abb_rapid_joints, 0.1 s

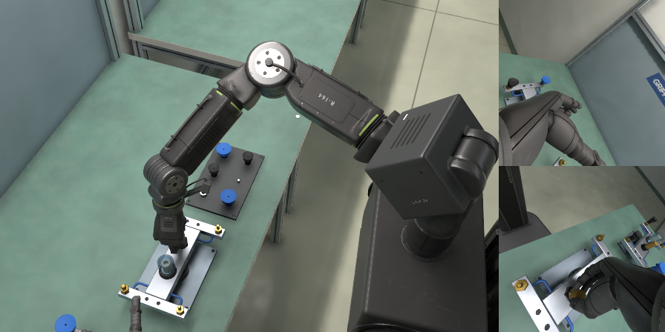R joints 105 26 -125 92 116 -53 -48, 499 -106 924, 6 -40 -91, -15 90 -40, 13, tips 13 26 104, 20 49 105, 5 55 105, -8 35 48, -18 34 43. L joints 20 55 -15 142 27 -62 149, 501 180 1135, 63 -77 -6, -69 -60 41, 81, tips 13 10 103, 18 -89 104, 3 -89 105, -11 -90 102, -24 -88 86. Torso joints 739. Base. Camera 219 430 1942, 14 -59 -79, -97 -24 1
T_ROB_R: MoveAbsJ [104.9,26.5,-125.2,91.6,115.6,-53.0,-47.9], vmax, fine, tool0;
T_ROB_R: g_MoveTo 13.0;
T_ROB_R: Set_thumb [13.2,26.2,104.2];
T_ROB_R: Set_index [20.1,48.9,104.7];
T_ROB_R: Set_middle [4.7,54.8,104.9];
T_ROB_R: Set_ring [-7.9,34.7,47.8];
T_ROB_R: Set_little [-18.0,34.5,43.1];
T_ROB_L: MoveAbsJ [19.5,55.0,-15.1,141.8,27.1,-62.3,149.2], vmax, fine, tool0;
T_ROB_L: g_MoveTo 80.6;
T_ROB_L: Set_thumb [12.7,10.3,103.3];
T_ROB_L: Set_index [17.7,-89.0,104.3];
T_ROB_L: Set_middle [3.4,-89.5,105.3];
T_ROB_L: Set_ring [-10.6,-90.1,102.1];
T_ROB_L: Set_little [-23.6,-87.9,85.7];
Set_torso [738.8];
Set_base [0.0,0.0,0.0];

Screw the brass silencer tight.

T_ROB_R: MoveAbsJ [107.4,27.1,-128.3,95.1,105.6,-46.5,-2.0], vmax, fine, tool0;
T_ROB_R: g_MoveTo 0.0;
T_ROB_R: Set_thumb [15.9,52.1,92.8];
T_ROB_R: Set_index [18.1,39.5,101.2];
T_ROB_R: Set_middle [4.4,40.7,99.0];
T_ROB_R: Set_ring [-8.9,35.6,46.8];
T_ROB_R: Set_little [-18.0,35.5,43.1];
T_ROB_L: MoveAbsJ [19.6,55.0,-15.2,141.7,27.0,-62.3,149.1], vmax, fine, tool0;
Set_base [-0.1,-0.1,0.0];
